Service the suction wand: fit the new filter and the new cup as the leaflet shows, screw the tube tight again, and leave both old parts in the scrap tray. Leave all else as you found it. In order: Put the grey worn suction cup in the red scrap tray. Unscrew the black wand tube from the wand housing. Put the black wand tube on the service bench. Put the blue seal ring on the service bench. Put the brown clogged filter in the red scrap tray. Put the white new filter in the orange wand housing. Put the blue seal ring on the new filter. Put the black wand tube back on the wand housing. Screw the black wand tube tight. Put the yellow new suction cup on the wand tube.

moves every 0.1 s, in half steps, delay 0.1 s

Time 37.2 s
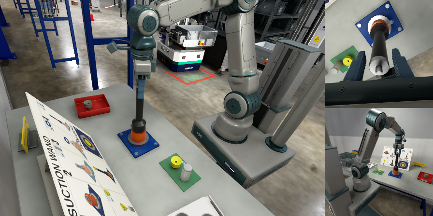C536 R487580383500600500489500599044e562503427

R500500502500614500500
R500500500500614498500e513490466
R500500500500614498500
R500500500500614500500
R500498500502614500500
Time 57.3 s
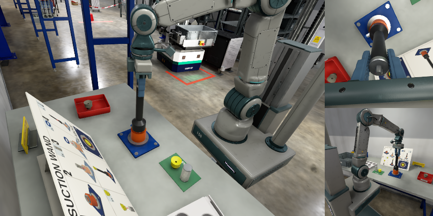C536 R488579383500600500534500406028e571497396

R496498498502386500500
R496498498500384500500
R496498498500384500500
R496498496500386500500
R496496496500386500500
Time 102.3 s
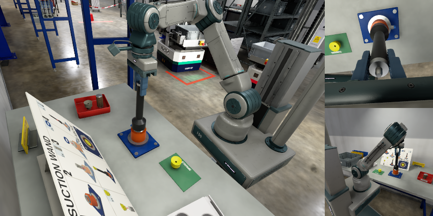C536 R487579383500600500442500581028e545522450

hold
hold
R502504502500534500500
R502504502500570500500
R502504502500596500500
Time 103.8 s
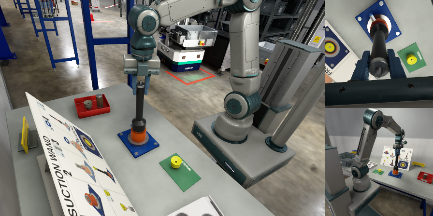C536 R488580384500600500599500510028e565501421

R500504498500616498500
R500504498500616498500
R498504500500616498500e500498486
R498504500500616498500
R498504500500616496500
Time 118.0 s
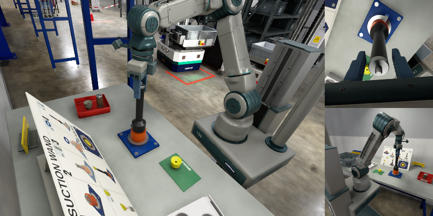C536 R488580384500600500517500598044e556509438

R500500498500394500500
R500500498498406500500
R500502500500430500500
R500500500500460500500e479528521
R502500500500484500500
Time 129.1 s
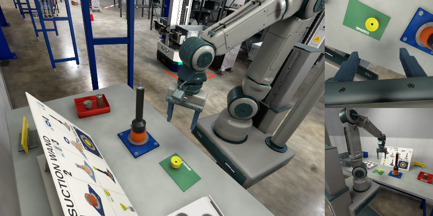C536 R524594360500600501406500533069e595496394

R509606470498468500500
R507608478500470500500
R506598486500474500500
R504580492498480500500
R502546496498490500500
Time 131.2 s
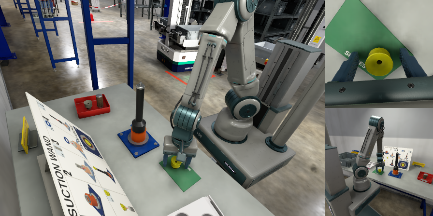C536 R525637354500600500400500504069e550505395

hold
hold
R500500502500500500492
hold
hold
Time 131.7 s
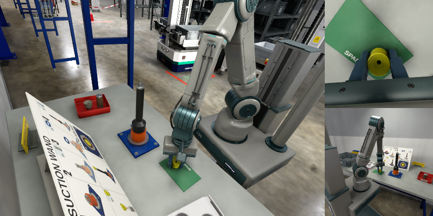C536 R525637354500600500400500503032e549505395

hold
R500488500500500500490
R500472500
R498442500
R498450500500500500503
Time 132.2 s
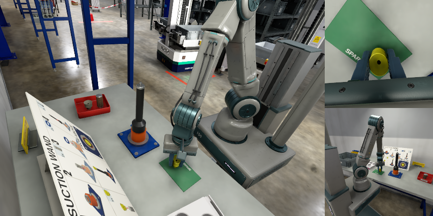C536 R525634354500600500400500503027e552503396

hold
R500500500
hold
R500498500500500500497
R500500500500500500508
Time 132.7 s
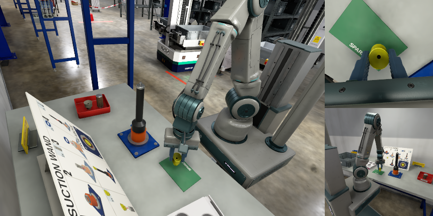C536 R525628354500600500400500503031e558501398

hold
R500508500
R500516500
R500520500
R502518500
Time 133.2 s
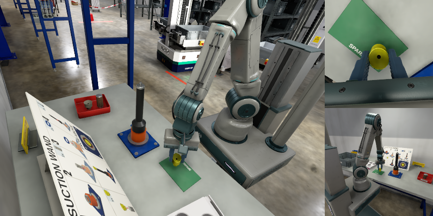C536 R525629354500600500400500503031e556502398

R500514500
R500508500500500500525
hold
hold
hold
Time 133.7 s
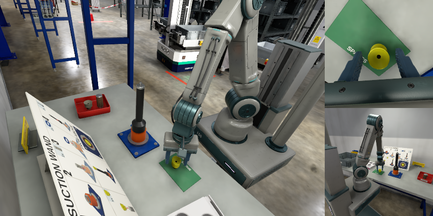C536 R525632354500600500400500503056e554503397

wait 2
R500510500
R500518500
R500520498
R502514500
R502510500
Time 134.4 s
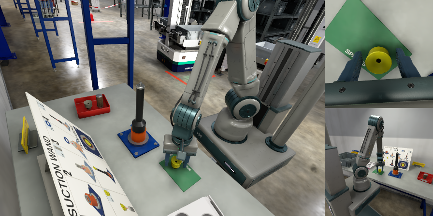C536 R525636354500600500400500503056e551504396

R500506500
hold
hold
R500500500500500500474
hold
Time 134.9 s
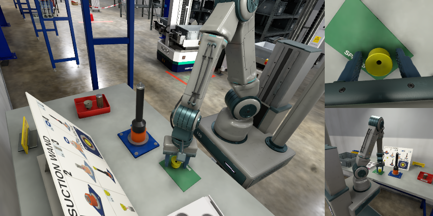C536 R525637354500600500400500503055e550505395

hold
hold
R500500500500500500493
hold
hold
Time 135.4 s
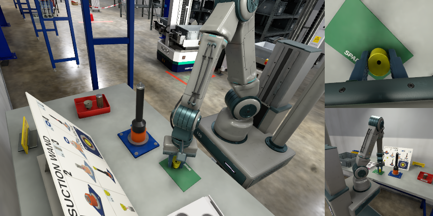C536 R525637354500600500400500503031e550505395

hold
R500502500500500500490
hold
R500500500
R500500500500500500503
hold
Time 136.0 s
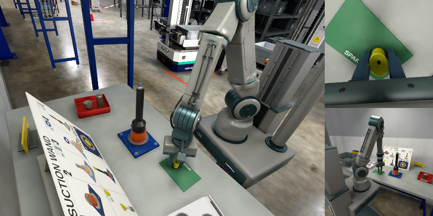C536 R525637354500600500400500503027e550504395

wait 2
R500500500500500500497
R500500500500500500508
R500498500
R500494500
R500490500
R500486500
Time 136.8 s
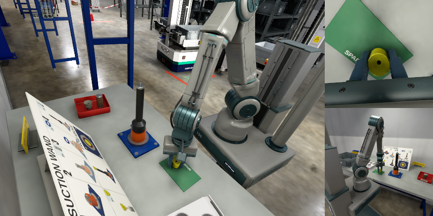C536 R525636354500600500400500503031e550504395

R500482500
R500484500
hold
hold
R498488500
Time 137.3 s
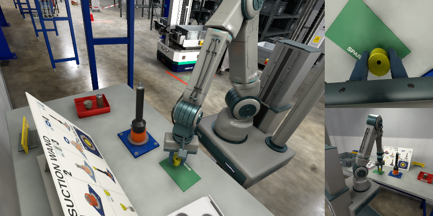C536 R525633354500600500400500503031e554503396

R498472500
R498442500
R498414502
R496398506
R490394508500500500500
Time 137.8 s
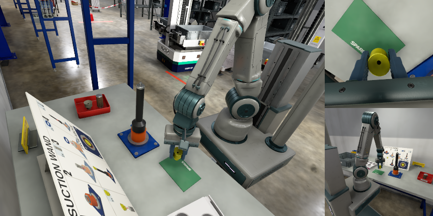C536 R525621354500600500400500503031e565499398

R484394510
R482394515
R477396519
R471398523
R463402529
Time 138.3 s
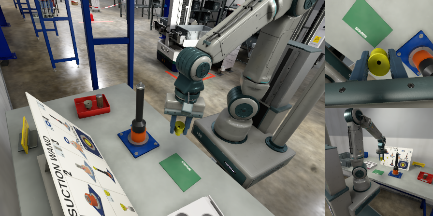C536 R521594357500600499400500503031e589495396

R457408535
R449416542
R439422548
R432434556
R426446560
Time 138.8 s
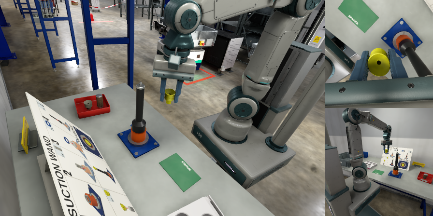C536 R510570366500600499400500503031e590495396

R422462564
R422478562
R436496552
R453506537
R477506521
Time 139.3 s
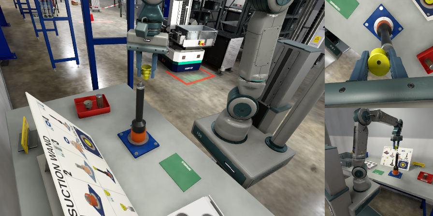C536 R491561381501600499400501503031e575496402

R492504506502500502507
R500500500502500502505
hold
hold
R500500502500500500490
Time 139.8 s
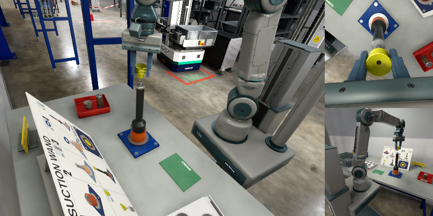C536 R488561383500600500400500503036e573497403

hold
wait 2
R500510498
R500518498
R500522498
R500520500
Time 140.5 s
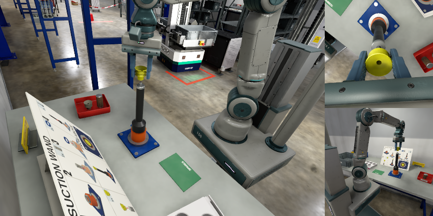C536 R488564383500600500400500503038e572497403

R502520500
R500520500
R500512500
hold
hold
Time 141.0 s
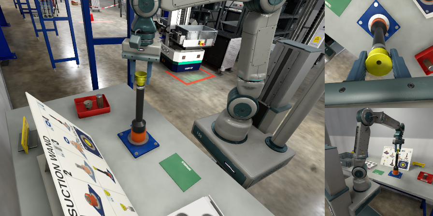C536 R488568383500600500400500503038e572497403

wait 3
R498500502
hold
hold
R498506502
R500512502500500500500
R500516502
R498518502
R498522502
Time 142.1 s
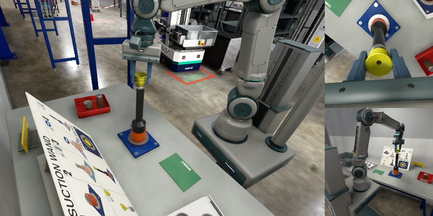C536 R488569383500600500400500503038e572497404

R498526502
hold
hold
R500520502
R500512502
R500504502
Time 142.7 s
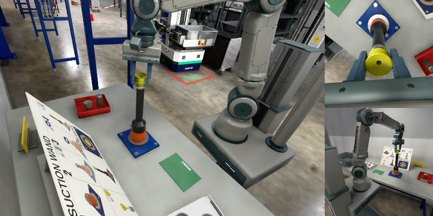C536 R488569383499600500400499503038e572497404

R500498502
R500496502
hold
hold
R500496502500500500530
hold
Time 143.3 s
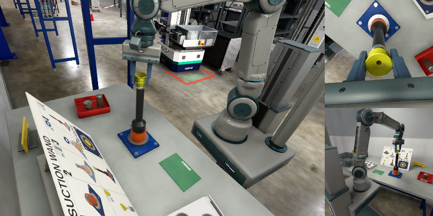C536 R488569383500600500400500503038e572497403

R500498500
R498500498500500498500
hold
hold
R502502500
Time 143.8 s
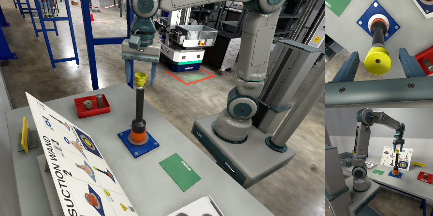C536 R487569383500600500400500503068e571497404

hold
hold
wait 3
R500500498
hold
hold
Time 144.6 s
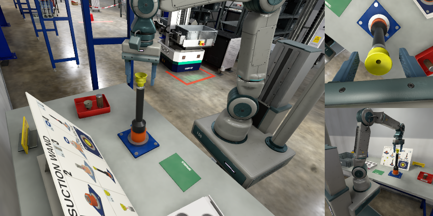C536 R488569383500600500400500503068e571497404

hold
R500484500
R500468500
R500458500
R504454502
R520450505
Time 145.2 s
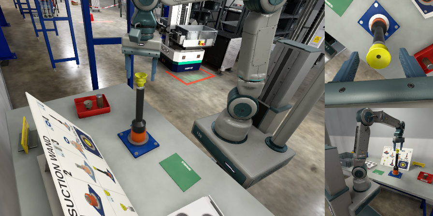C536 R488563383500600500400500503068e572497403

R542450509
R570456512
R591470517
R587488515e591500459
R562502512
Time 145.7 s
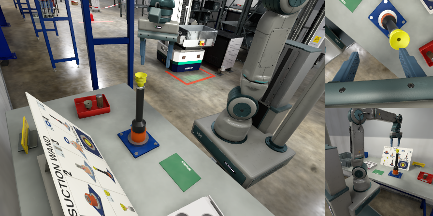C536 R501552386500600500400500503068e588495399

R530506505
R510504502
hold
hold
hold
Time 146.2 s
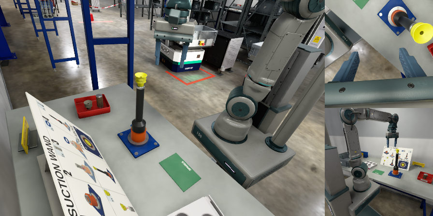C536 R510553387500600500400500503068e597496394

hold
hold
hold
hold
hold
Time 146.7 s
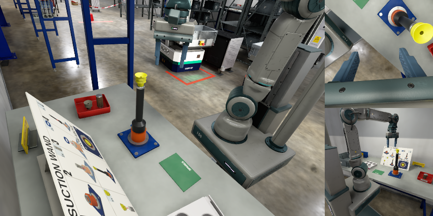C536 R510553387500600500400500503068e597496394

hold
hold
hold
hold
hold
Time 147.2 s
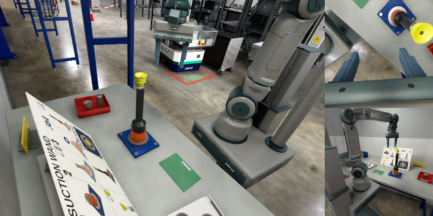C536 R510553387500600500400500503068e597496394

done
